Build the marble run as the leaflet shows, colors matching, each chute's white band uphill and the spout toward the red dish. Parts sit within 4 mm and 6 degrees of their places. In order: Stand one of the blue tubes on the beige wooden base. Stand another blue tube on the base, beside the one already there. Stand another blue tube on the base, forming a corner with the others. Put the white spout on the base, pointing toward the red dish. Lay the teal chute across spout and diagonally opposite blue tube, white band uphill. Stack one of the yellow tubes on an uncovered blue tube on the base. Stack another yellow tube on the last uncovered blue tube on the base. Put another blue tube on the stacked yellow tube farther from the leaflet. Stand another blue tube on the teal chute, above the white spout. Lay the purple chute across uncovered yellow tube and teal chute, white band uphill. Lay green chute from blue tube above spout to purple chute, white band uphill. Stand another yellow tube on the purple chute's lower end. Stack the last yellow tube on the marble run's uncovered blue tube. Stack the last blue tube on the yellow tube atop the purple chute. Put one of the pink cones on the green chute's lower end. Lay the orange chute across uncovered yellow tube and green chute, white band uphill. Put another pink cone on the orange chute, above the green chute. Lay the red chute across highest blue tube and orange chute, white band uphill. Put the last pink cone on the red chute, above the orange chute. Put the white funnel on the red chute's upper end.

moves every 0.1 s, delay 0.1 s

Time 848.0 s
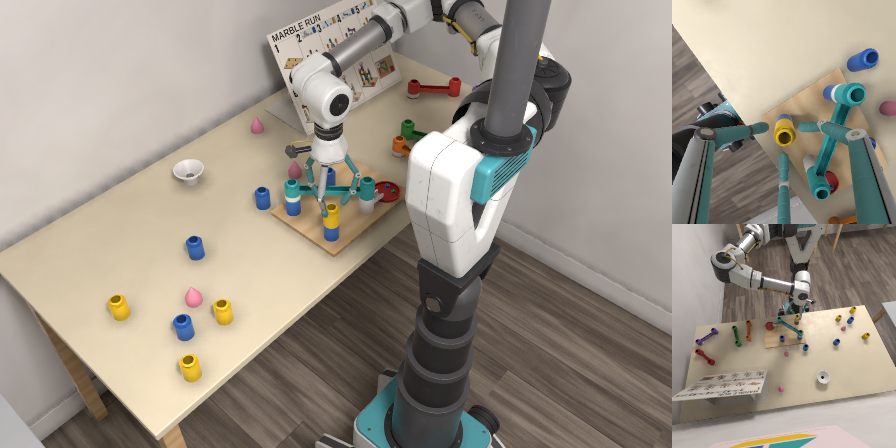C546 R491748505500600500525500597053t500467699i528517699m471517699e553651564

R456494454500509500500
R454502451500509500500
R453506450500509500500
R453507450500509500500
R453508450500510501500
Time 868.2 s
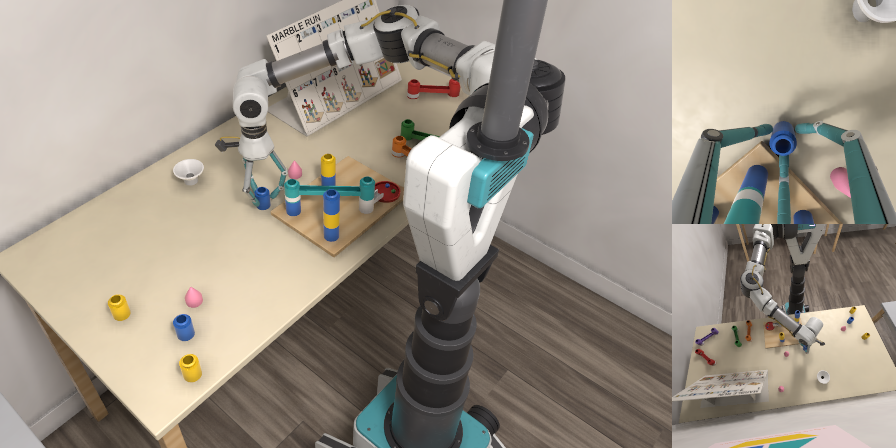C546 R449773537500600500538500592036t500476699i522512700m479512700e531669553

Rt500504500i496498500m503498500
Rt500505499i494497499m506497499
Rt500509497i488493496m512493496
Rt500515495i481488493m520488492
R500493499i481488493
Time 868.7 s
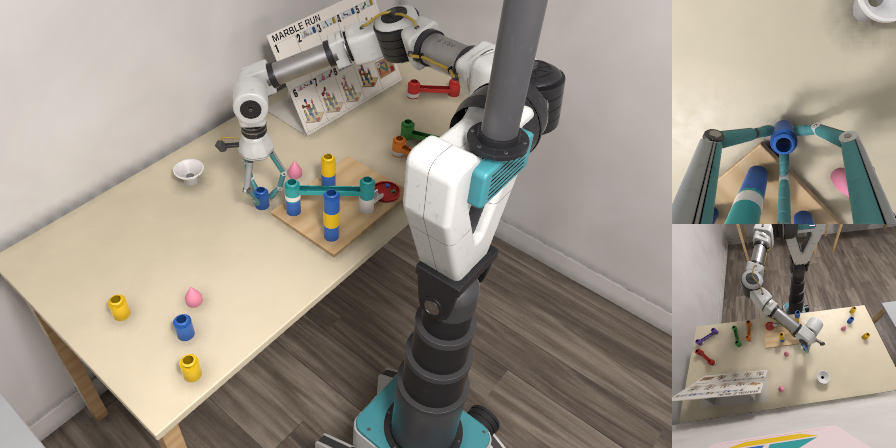C546 R449773537500600500538500592031t500477698i519511699m482511699e531669553

R500482499e501489502
R501466498
R503451495i482488493
R508442489
R514439481
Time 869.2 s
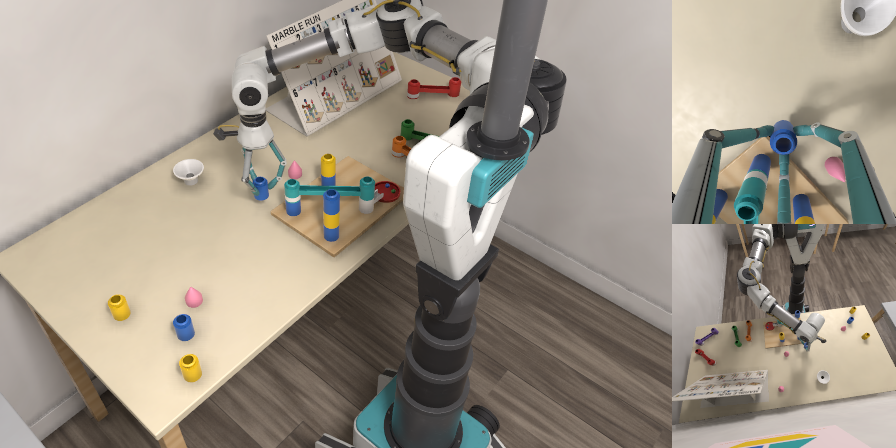C546 R449762537500600501538500592030t500478698i518511699m482511699e532663554

R521443471
R527452463
R533462456
R536470451e513480505
R535476453499499499500e511483504
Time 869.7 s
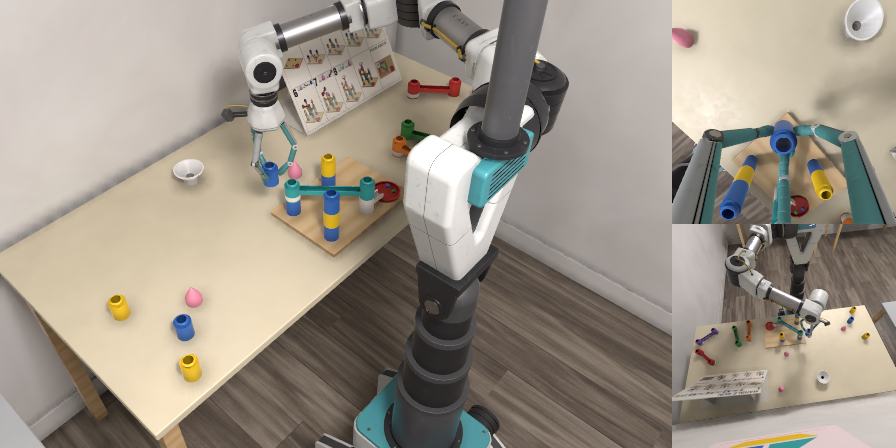C546 R459742524499600501538500592030t500478698i518511699m482511698e538651558

R529482460
R520488472
R511493484
R505496493
hold
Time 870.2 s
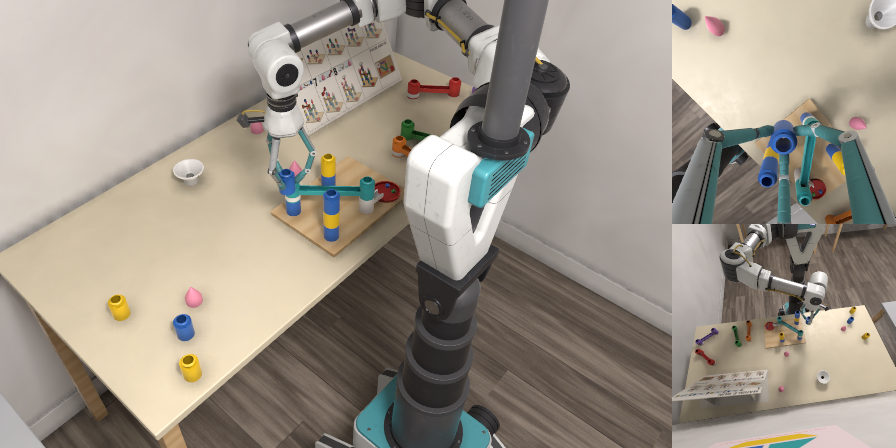C546 R469736511500600500538500593030t500478698i518511699m482511698e541646559

hold
Ri483487493m517488493
B500499499
B500496490
B501489474
B501482458
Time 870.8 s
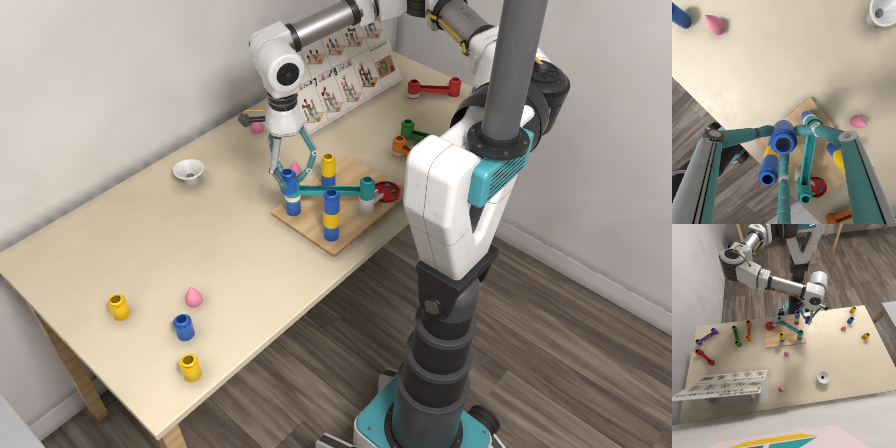C546 R469736511500600500538500593030t500477698i518511699m482511698e543646560

B501476445
B501473438
B501473438
B501477444
B500483455
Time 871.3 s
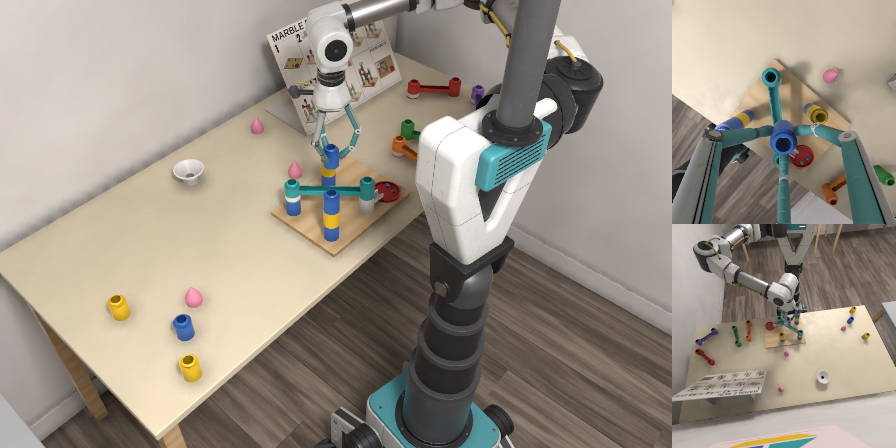C546 R497736536500600500556500583030t500477698i518511699m482511698e578646568

B500490471
hold
R495499496501500499500
hold
hold
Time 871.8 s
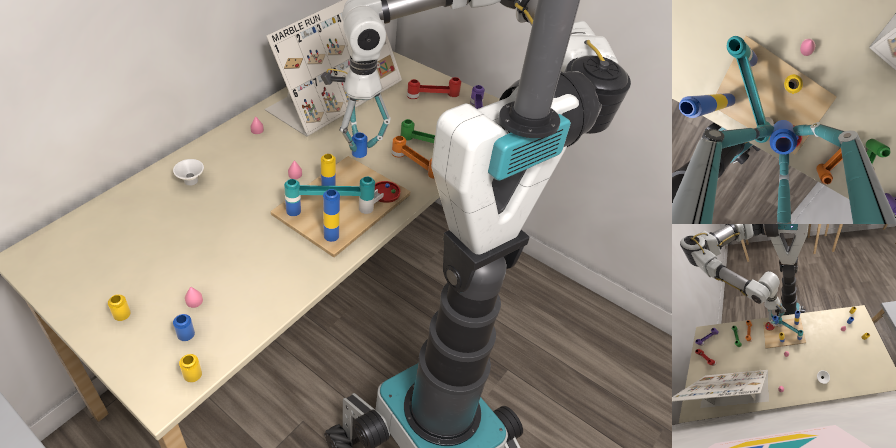C546 R510736544500600500563500577030t500477698i518511699m482511698e592646569

hold
hold
hold
Rm516487494
hold
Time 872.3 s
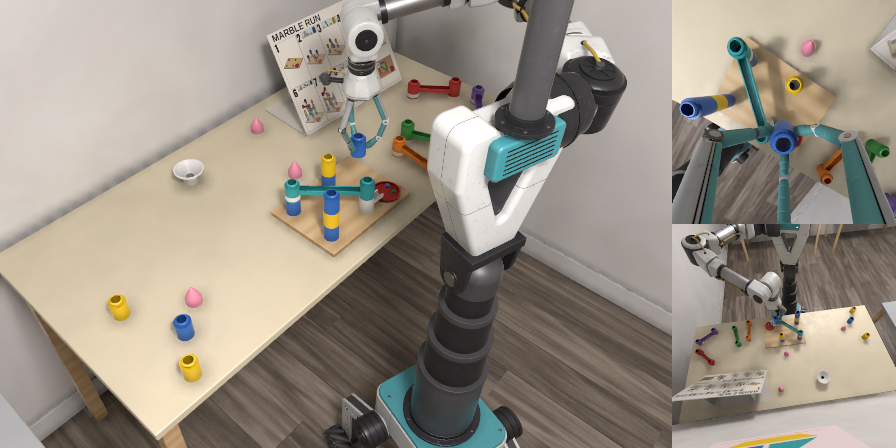C546 R510736544500600500563500577030t500477698i518511699m482511698e593646569

hold
R504496488
R508495477
R513497466
R514503462
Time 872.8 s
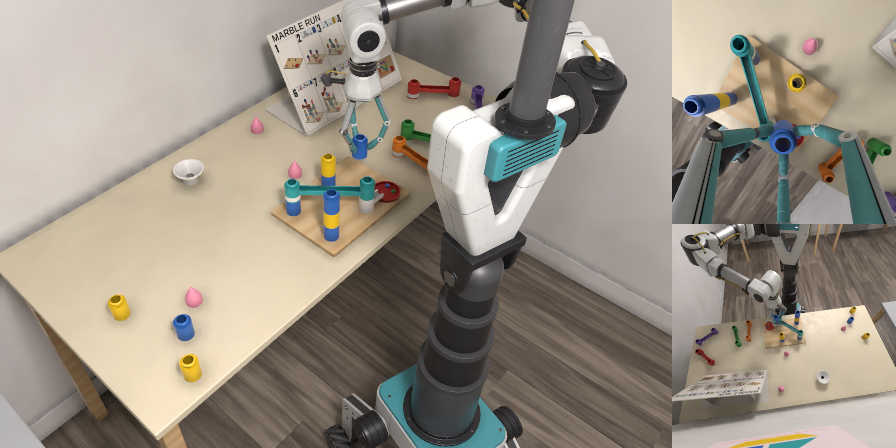C546 R511735541500600500563500577030t500477698i518511698m482510698e593645569

R511511471
R506517483
R502516493
R500511497
R499506499500501500500
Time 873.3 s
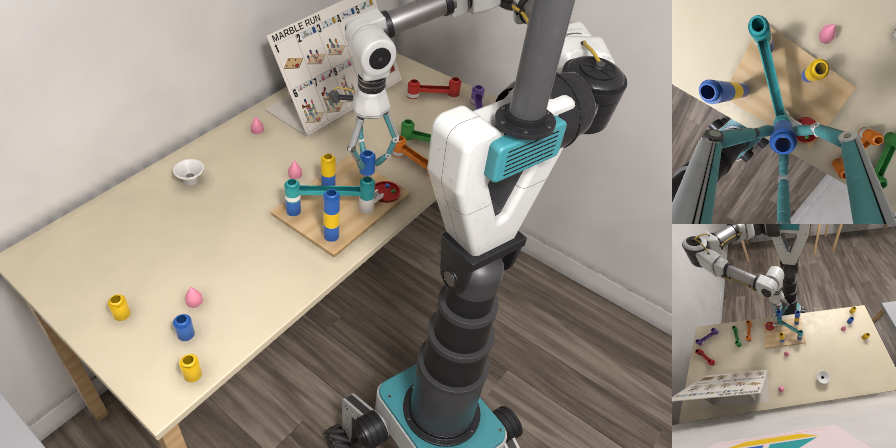C546 R515739532500600500563500577030t500477698i518511698m482510698e593647569

hold
Ri484486493m517488494
hold
hold
R501503498
